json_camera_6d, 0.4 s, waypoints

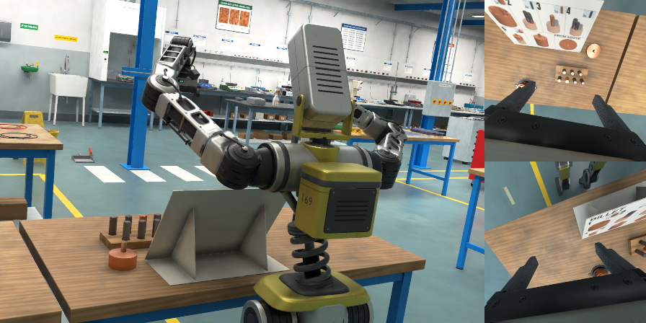R 219 -26 1755, -12 98 18, -90 -3 -44, 110. L -210 -147 1680, -12 98 18, -90 -3 -44, 110. Base. Camera 637, 12 -98 -18
{"right": {"position": [0.219, -0.026, 1.755], "rotation": [0.428, 0.215, -0.878, -0.896, -0.027, -0.443], "gripper": 0.110}, "left": {"position": [-0.210, -0.147, 1.680], "rotation": [0.428, 0.219, -0.877, -0.896, -0.027, -0.444], "gripper": 0.110}, "base": [0.000, 0.000, 0.000]}

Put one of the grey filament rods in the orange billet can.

{"right": {"position": [0.220, -0.027, 1.755], "rotation": [0.427, 0.217, -0.878, -0.896, -0.028, -0.443], "gripper": 0.110}, "left": {"position": [-0.210, -0.147, 1.679], "rotation": [0.428, 0.219, -0.877, -0.896, -0.028, -0.444], "gripper": 0.110}, "base": [0.000, 0.000, 0.263]}
